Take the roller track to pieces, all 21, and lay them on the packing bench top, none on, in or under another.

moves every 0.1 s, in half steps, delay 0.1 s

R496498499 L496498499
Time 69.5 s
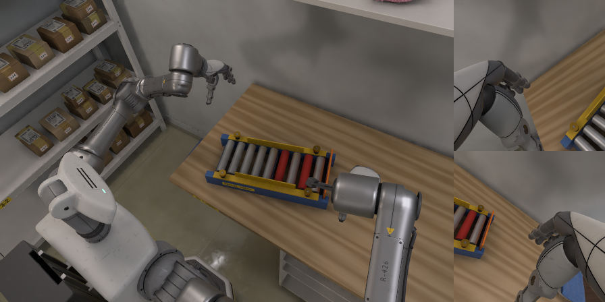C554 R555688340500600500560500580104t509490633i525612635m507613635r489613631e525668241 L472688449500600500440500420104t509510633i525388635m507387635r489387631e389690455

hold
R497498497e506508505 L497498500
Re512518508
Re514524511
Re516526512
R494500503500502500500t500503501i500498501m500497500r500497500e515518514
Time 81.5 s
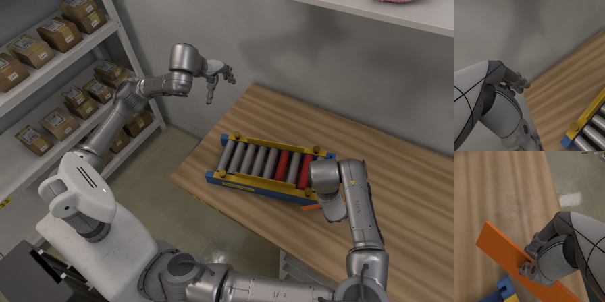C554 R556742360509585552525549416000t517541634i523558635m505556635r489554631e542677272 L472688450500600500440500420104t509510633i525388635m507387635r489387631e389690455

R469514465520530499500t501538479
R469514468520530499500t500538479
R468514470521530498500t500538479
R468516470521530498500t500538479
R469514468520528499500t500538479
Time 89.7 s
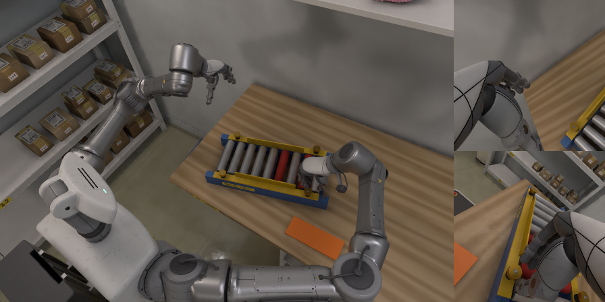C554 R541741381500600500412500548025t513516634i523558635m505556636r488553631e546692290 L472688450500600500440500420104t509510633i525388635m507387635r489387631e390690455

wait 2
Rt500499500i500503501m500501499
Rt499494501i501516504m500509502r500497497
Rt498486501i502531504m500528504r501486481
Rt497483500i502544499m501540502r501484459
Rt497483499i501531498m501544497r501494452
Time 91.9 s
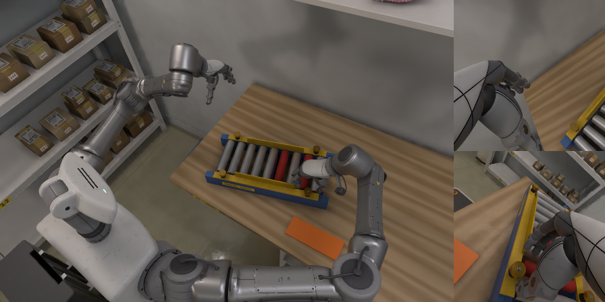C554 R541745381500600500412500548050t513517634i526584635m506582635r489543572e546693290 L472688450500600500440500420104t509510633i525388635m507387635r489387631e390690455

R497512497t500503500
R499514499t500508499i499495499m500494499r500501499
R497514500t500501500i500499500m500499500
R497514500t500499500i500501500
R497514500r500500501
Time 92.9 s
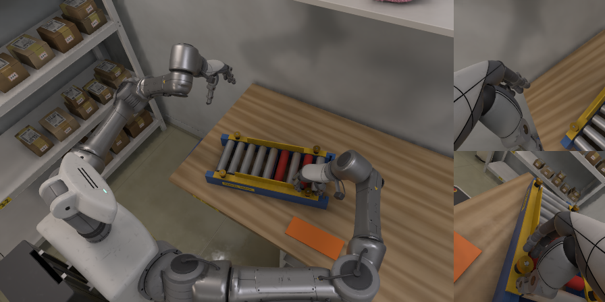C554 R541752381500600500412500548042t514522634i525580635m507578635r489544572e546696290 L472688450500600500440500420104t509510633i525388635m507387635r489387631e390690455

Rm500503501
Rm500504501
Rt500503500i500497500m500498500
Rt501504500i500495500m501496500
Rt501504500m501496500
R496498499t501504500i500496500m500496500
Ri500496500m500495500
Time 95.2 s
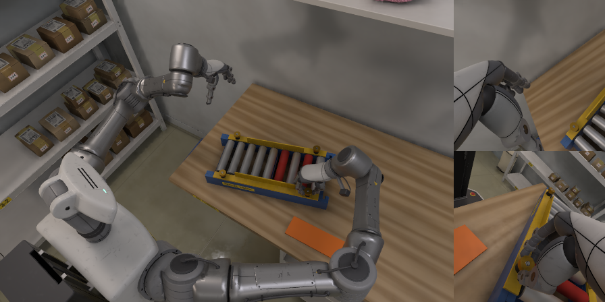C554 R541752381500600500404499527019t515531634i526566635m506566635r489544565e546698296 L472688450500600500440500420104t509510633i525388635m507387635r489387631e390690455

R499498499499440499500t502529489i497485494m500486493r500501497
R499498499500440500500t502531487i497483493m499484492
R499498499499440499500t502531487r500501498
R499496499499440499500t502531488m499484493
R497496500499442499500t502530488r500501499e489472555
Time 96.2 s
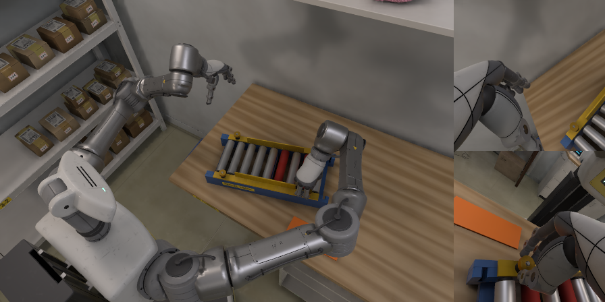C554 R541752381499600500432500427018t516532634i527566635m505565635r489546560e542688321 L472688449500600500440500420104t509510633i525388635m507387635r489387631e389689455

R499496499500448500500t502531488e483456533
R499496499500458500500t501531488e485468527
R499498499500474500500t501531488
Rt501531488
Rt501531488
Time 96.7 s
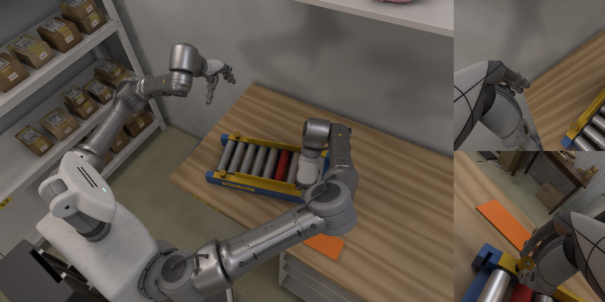C554 R541752381499600500467500406018t515532634i527566635m505565635r489546560e538675328 L472688450500600500440500420104t509510633i525388635m507387635r489387631e389689455

Rt501531488
Rt501531488
R499498499500490497500t501531488
R499496499501476499500t501531488
R499496499500458500500t501531488e492484514
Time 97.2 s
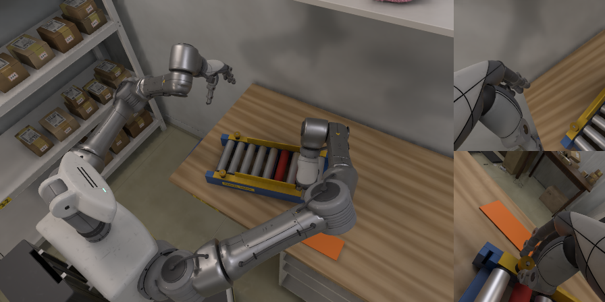C554 R541752381500600500475500403018t516532634i527566635m505565635r489546560e538674328 L472688450500600500440500420104t509510633i525388635m507387635r489387631e389689455

R499498499500442500500t500531487
R499498499499430499500t500531487
R497498500500426500500t500531488
R499498499500426500500t500531488
R499498499501426499500t500531488
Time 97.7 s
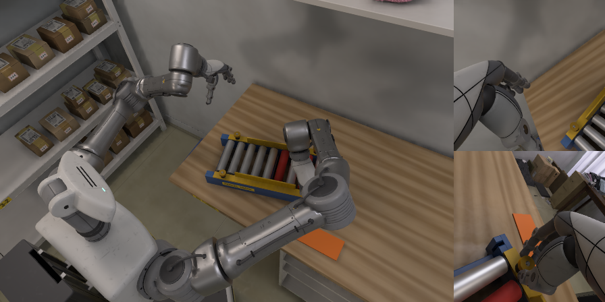C554 R541752381499600500536500407018t515532633i527566635m505565635r489546560e537668328 L472688450500600500440500420104t509510633i525388635m507387635r489387631e389689455

R499496499501426499500t500531488
R499496499500426500500t500531488e498472479
R499496499500428500500t500531488
R499496499500428500500t500531488
R499496499501426499500t500531488
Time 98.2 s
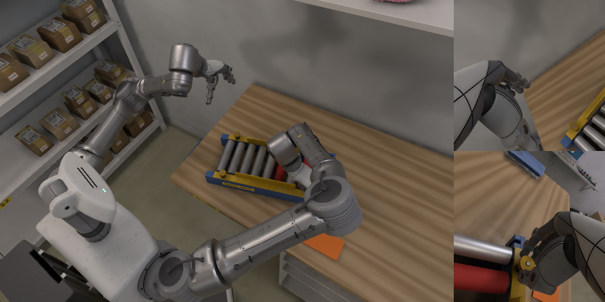C554 R541752381500600500583500444018t515532633i527566635m505565635r489546560e537662322 L472688450500600500440500420104t509510633i525388635m507387635r489387631e389690455

R499496499501426499500t499531487
R499496499500428500500t499531487
R499496499500428500500t499531487e508488445
R497496500500426500500t499531488
R499496499501426501500t499531488
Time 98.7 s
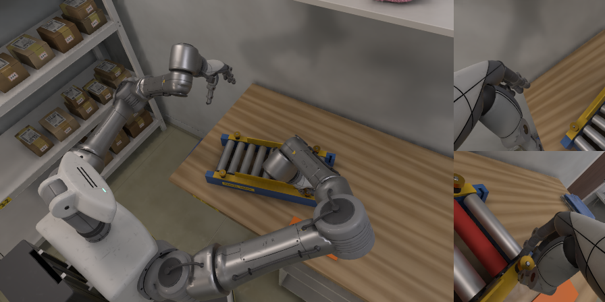C554 R541752381500600499599500516018t516532633i527566635m505565635r489546560e539657306 L472688450500600500440500420104t509510633i525388635m507387635r489387631e389689455

R499496499501426501500t499531487m501485492
R499496499503426500500t499531487
R499496499503428500500t499531488e500502436
R497496500501428501500t499531488m499486493
R497496500500434503500t499531487
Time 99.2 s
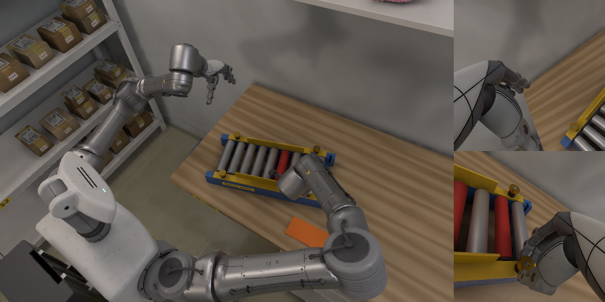C554 R541752381501600499571500570018t515531633i527566635m508566635r489546560e540658291 L472688449500600500440500420104t509510633i525388635m507387635r489387631e389689455

R499496499502448504500t499531488
R499496499503468503500t499531488m499485493
Rt499531488
Rt499531488
Rt499531488
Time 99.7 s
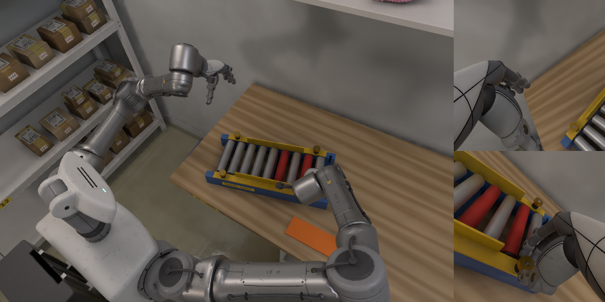C554 R541752381500600500545500589018t516532633i527566635m507566635r489546560e539659282 L472688450500600500440500420104t509510633i525388635m507387635r489387631e389689455

Rt499531488
R497496500500500500500t499531488
R497494500t499531488
R497492500t499531487
R497492500t499531488
Rt499531487
R497492500t499531487
Rt499531487
Rt499531487
Rt499531487
Rt499516495i497491497m500492497
Rt500501500i500500501m500499500
Rt500499500i500501500m500501500
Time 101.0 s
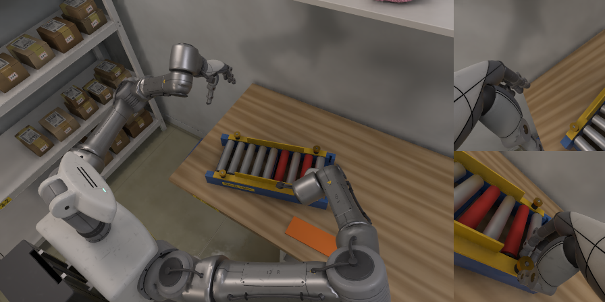C554 R541752381500600500545500589020t515530634i527566635m507566635r489546560e539659282 L472688450500600500440500420104t509510633i525388635m507387635r489387631e389689455

hold
Rt500501499i500501499m500501499
Rt500500499
Rt499497500i500505500m500505500r500500501
Rt499493500i500509500m500509500r500498505
Rt499495501i499507501r500497507
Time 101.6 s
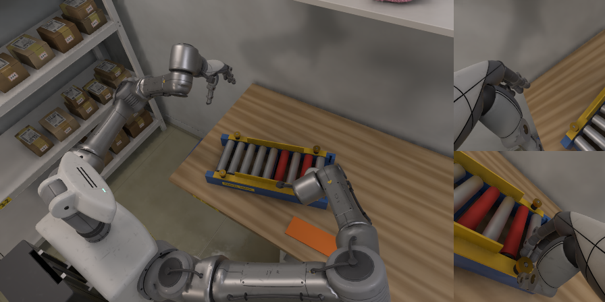C554 R541751381500600500545500589026t515527633i527569635m507569635r489546560e539659282 L472688450500600500440500420104t509510633i525388635m507387635r489387631e389689455

Rt500499500i499504500r500497507
R496498499500512500500t500501500i499501500r500499506
R496498499500532500500
R497498500499556499500
R497498500499582499500r500500501e501488572
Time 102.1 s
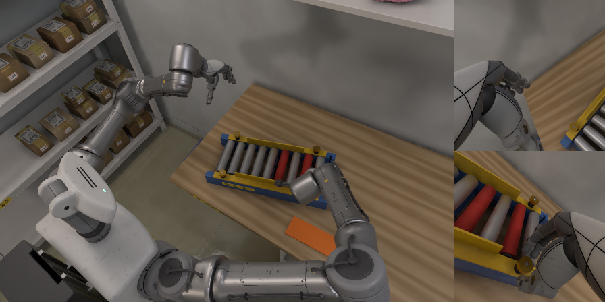C554 R541751381499600500558500581037t514524634i526576635m507577635r489543570e539658286 L472688449500600500440500420104t509510633i525388635m507387635r489387631e389689455

R499498501499598499500
R497496503500604497500
R497496500499604499500
R496498499497604497500e488506609
R496498499497604497500
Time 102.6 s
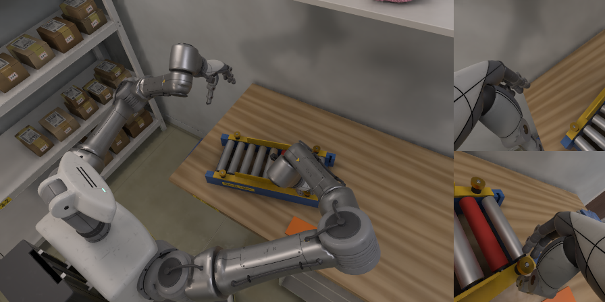C554 R541751381499600501599501515037t514524634i526576635m507577635r489543571e539658304 L472688450500600500440500420104t509510633i525388635m507387635r489387631e389689455

R496498499496604499500
R496498499497604500500
R497500500497604500500
R497500500497604500500e492536555
R497500500500604500500
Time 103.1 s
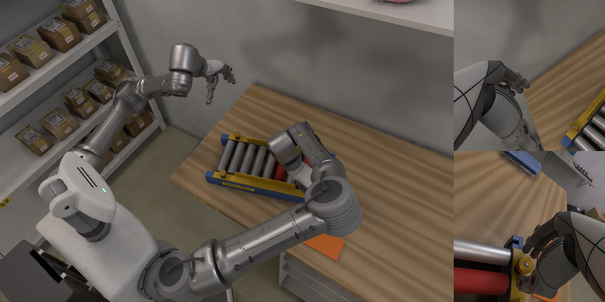C554 R541751381500600500563500422037t514524634i526576635m507577635r489543571e536665326 L472688450500600500440500420104t509510633i525388635m507387635r489387631e389690455

R499498499500604500500
R497498497499602501500
R499500499499602501500
R499500499500602500500e510536495
R499500499500604500500
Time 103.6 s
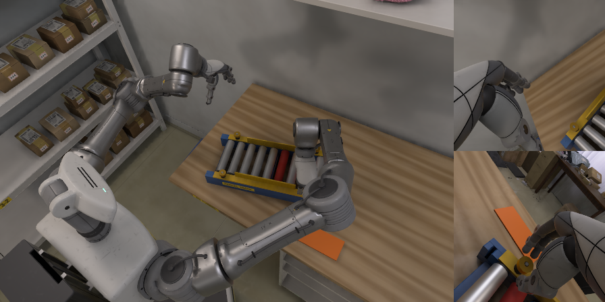C554 R541751381500600500483500401037t514524634i526576635m507577635r489543571e537673329 L472688450500600500440500420104t509510633i525388635m507387635r489387631e389690455

R497500497501604501500
R497500497503604500500
R499498499503604500500
R499498499503604500500e518508429
R499500499501604501500
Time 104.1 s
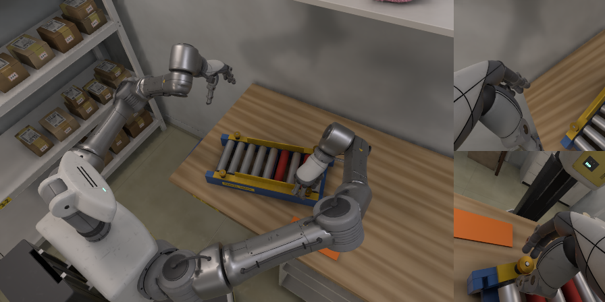C554 R541752381501600499406500465037t514524634i526576635m507577635r489543571e543679313 L472688450500600500440500420104t509510633i525388635m507387635r489387631e389689455

R499498499504604501500
R499498499504604501500
R499496499503592500500
R496494502503572500500m499502501
R496496502504546501500t500501501
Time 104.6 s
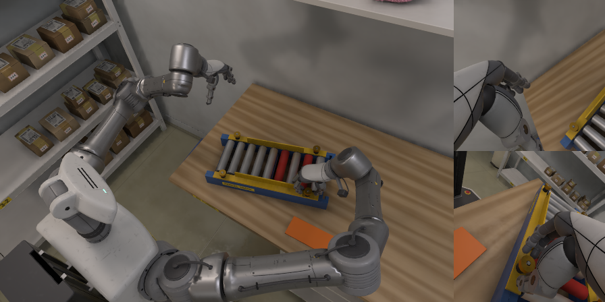C554 R541752381500600499414501550037t514524634i526576635m507577635r489543571e544676292 L472688449500600500440500420104t509510633i525388635m507387635r489387631e389690455

R497498500504522501500
hold
hold
hold
Rt501505500i500498500m500496500
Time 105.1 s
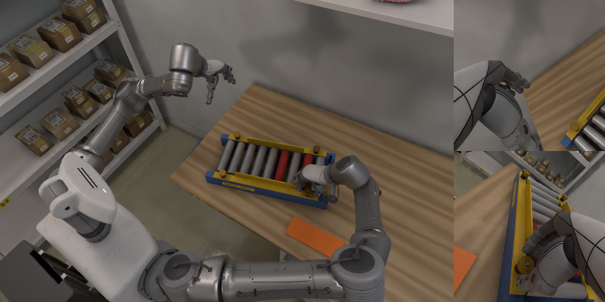C554 R541752381500600500422500563036t514525635i526576635m507577635r489543571e544676288 L472688450500600500440500420104t509510633i525388635m507387635r489387631e389690455

Rt501506500i500496500m500495500
Rt501506500i500496500m500495500
Rt501505500i500496500m500495500
Rt500500499i500496500m500495500
Ri500496500m500495500
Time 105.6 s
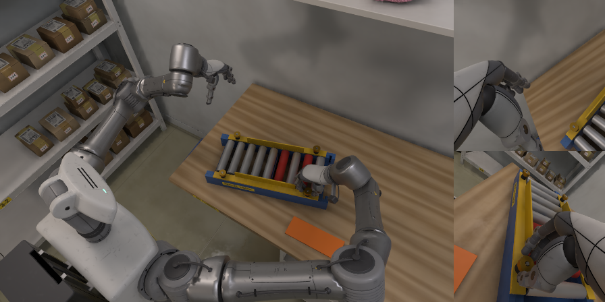C554 R541752381500600500422500563025t515530635i526572635m507571635r489543571e544676288 L472688450500600500440500420104t509510633i525388635m507387635r489387631e389690455

Ri500496501m500498500
Ri500496500m500500499
R499498499499490499500i500499499m500498499
R499498499499474499500t501512498i499495498m499493498r500501499e502502532
R499498499500454500500t502523493i498489496m499488495r500500497
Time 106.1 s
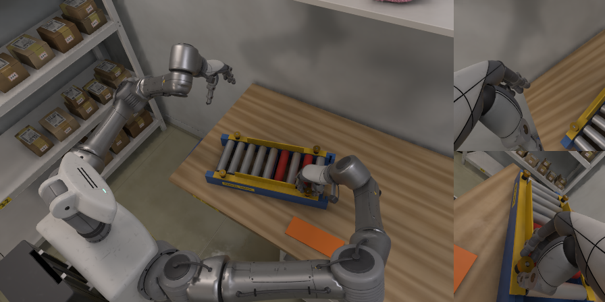C554 R541752381500600500420500561024t515529634i526568636m507568635r489543571e544676289 L472688450500600500440500420104t509510633i525388635m507387635r489387631e389690455

R499498499500432500500t502525492i498487496m499486495r500500497
R497498500500420500500t501521493i498489496m500489495r500500497
R497496500499416499500t502523492i498487496m500487494r500500497
R497496497499414499500t502526490i497486495m500486493r500500497
R497496497499414499500t502527490i497485495m500485493r500500497
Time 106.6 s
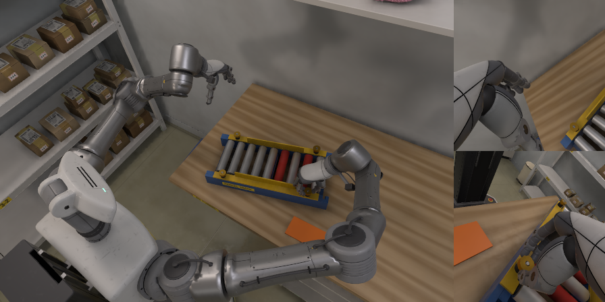C554 R541752381500600501400500505019t516532634i526567635m506567635r489544567e544679304 L472688450500600500440500420104t509510633i525388635m507387635r489387631e389689455

R499496499497416497500t502527490i497486495r500501497e483496583
R499496499497416497500t501525491i498487495m499487494r500501497
R499496499499416499500t501523492i498488496
R499498499499416499500t501520493i498490496m499489495r500501498
R497498500499416499500t501523492i497488496m500487494
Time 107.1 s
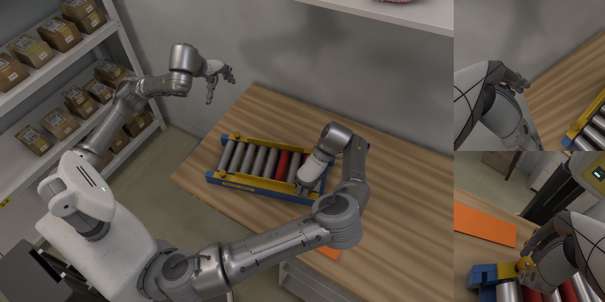C554 R541752381499600501426500433019t516532634i526566635m506567635r489544562e541678322 L472688450500600500440500420104t509510633i525388635m507387635r489387631e389689456

R496496499500416497500t501526490i497487495m500486493r500502499
R499496499500416497500t502528489i498486495m500485493e484472529
R499496499499416499500t501528489
R499496499499416499500t501528490m500486494
R499496499500416497500t501528490
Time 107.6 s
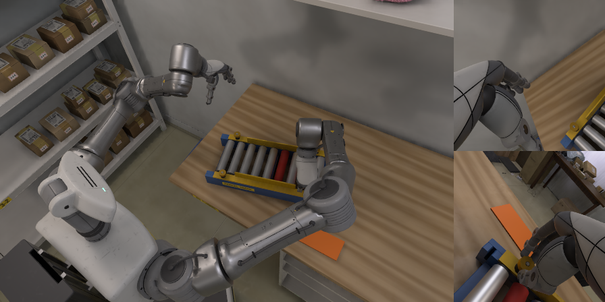C554 R541752381499600500502500400018t516532633i526566635m506566635r489547560e537670329 L472688450500600500440500420104t509510633i525388635m507387635r489387631e389689455

R499496499501416499500t501528490
R499496499500416500500t501528489
R499496499500416500500t501528489e498470482
R499496499499416499500t501528489
R500496500500416500500t501528490
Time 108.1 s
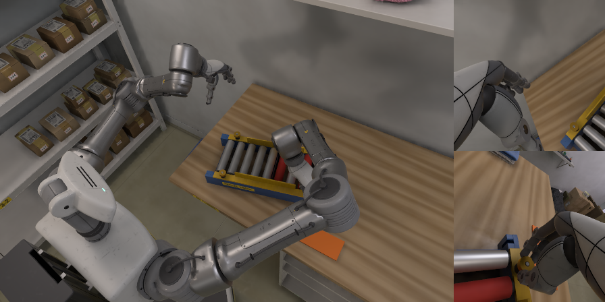C554 R541752381500600500571500430018t515532634i526566635m507566635r489547560e537662323 L472688450500600500440500420104t509510633i525388635m507387635r489387631e389689455

R500496500500416500500t501528490
R499496499501416499500t501528490
R500498500501416499500t501528489
R500496500501416501500t501528490i497488496e508488430
R500496500501418501500t501529489
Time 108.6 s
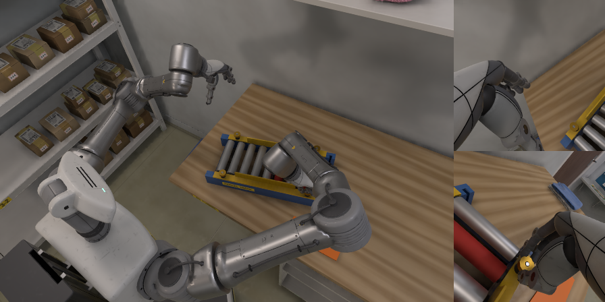C554 R541752381500600499600500501018t515531634i526566635m507566635r489547560e539658307 L472688450500600500440500420104t509510633i525388635m507387635r489387631e389689455

R499496499501418501500t501529489
R499496499501416501500t501529489
R499496499501416501500t501528489
R499494499501416501500t500528489i498487495e498504432
R499494499501426501500t500528489
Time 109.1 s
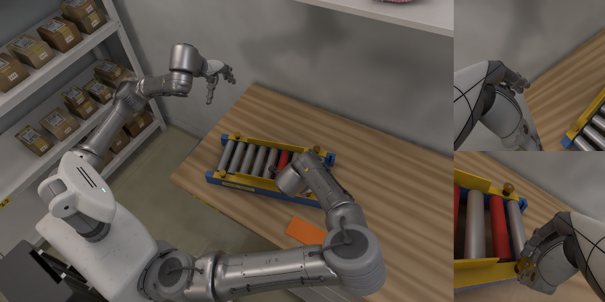C554 R541751381500600499576501565019t515531634i526566635m507566635r489547560e540658290 L472688450500600500440500420104t509510633i525388635m507387635r489387631e389689455

R497494500503442503500t500528489
R497494500503464503500t500528489
R500494500503484503500t500528489
Rt500528489
R497494500t500528489
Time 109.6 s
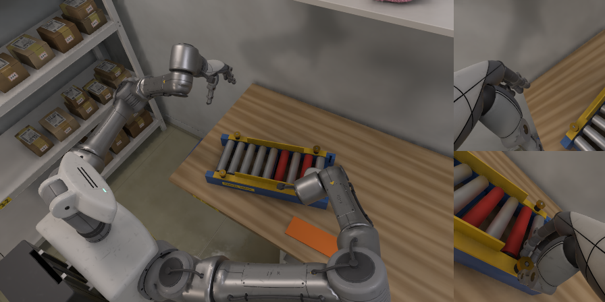C554 R541751381500600500540500592018t516532633i526566635m507566635r489547560e539659281 L472688450500600500440500420104t509510633i525388635m507387635r489387631e389689455

Rt500528489
R497494500500502500500t499514496i499493498m500493497
Rt500499500i500500501m500499500
Ri500501500m500501500
hold
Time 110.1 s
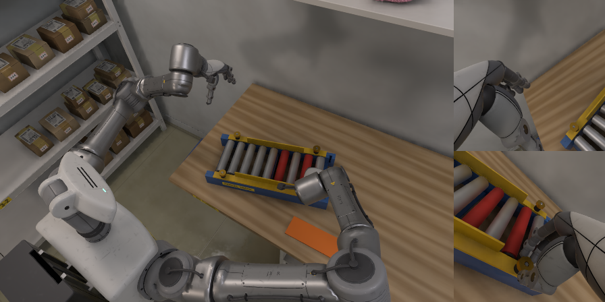C554 R541751381500600500540500592020t515530634i527567635m507567635r489547560e539659281 L472688450500600500440500420104t509510633i525388635m507387635r489387631e389689455

Rt500501499i500501499m500501499
Rt500500499i500501500
Rt499496500i500505500m500505500
Rt499493500i499508500m500509500r500498505
Rt499495500r500497507
Rt500499500m500504500r500497507
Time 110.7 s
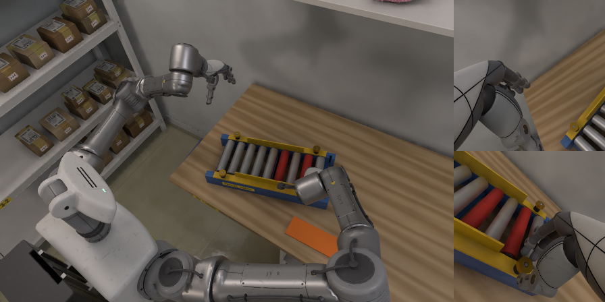C554 R541751381500600500540500592032t514525633i526573635m507573635r489546562e539659281 L472688450500600500440500420104t509510633i525388635m507387635r489387631e389689455

R499498499500512500500t500501501r500499505
R497500497500532500500r500500504
R496500499499558499500
R496496502499584499500e501486569
R499496501500598497500
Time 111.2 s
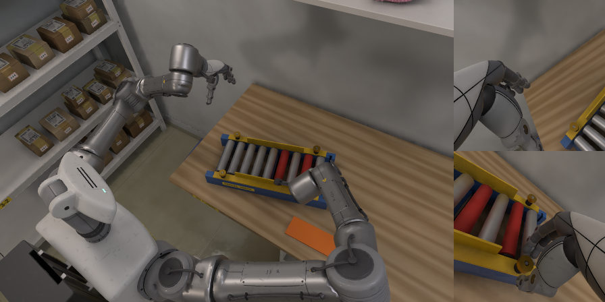C554 R541751381499600500560501580037t514524634i526577635m507577635r489543571e539659284 L472688449500600500440500420104t509510633i525388635m507387635r489387631e389689455

R499496501500604497500
R497498500499606499500e495500611
R497498500497606497500
R496498499497604497500
R496500499496604499500
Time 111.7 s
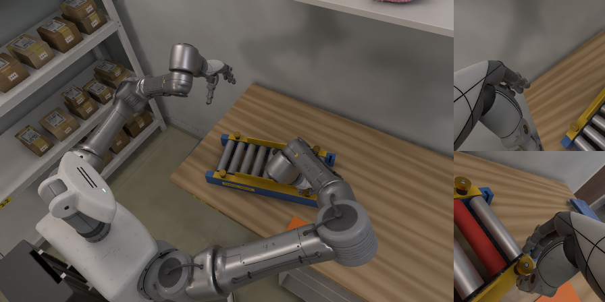C554 R541751381499600501600501500037t514524634i526577635m507577635r489544571e539657308 L472688450500600500440500420104t509510633i525388635m507387635r489387631e389689455

R497498497497606500500e487526581
R497498500497606500500
R497498500497604500500
R497498500497604500500
R499500499500604500500
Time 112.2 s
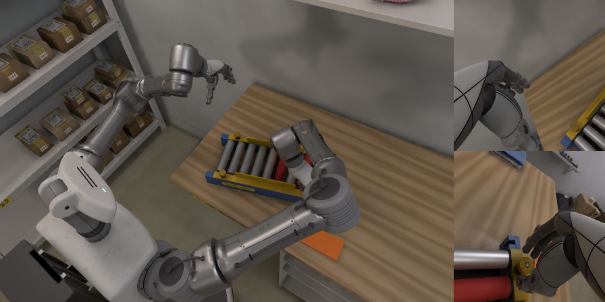C554 R541751381500600500550500413037t514524634i526577635m507577635r489544571e536666327 L472688450500600500440500420104t509510633i525388635m507387635r489387631e389689455

R497500497500606500500
R497500497500606500500e506538508
R497500500500604500500
R497498500501604501500
R497498497501604501500
